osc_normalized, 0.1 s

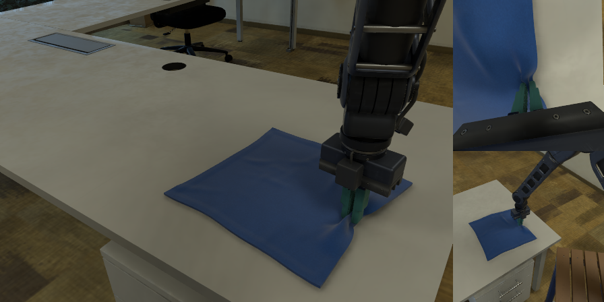R 519 511 16, 0 1 -100, 61 -79 0, 7. Camera 262 68 441, 11 84 -53, 99 -16 -4

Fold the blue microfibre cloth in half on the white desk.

[-0.009, 0.006, 0.025, -0.036, -0.023, 0.000, 0.90]
